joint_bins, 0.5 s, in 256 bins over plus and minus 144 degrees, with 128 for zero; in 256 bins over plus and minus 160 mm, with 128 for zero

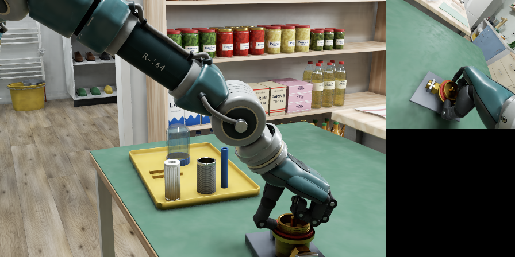R joints 12 112 -55 85 130 -18 -5, 377 -655 64, 3 8 -100, 87 -49 -2, 33, tips 16 14 109, 16 79 109, 6 45 64, -10 42 57, -22 41 52. Torso joints 630. Base. Camera -122 -1050 411, 59 75 -29, 79 -62 0

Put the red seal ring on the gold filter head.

128 128 128 128 128 128 128 94 128 123 131 128 134 131 128 128 128 128 128 128 128 128 128 128 128 128 128
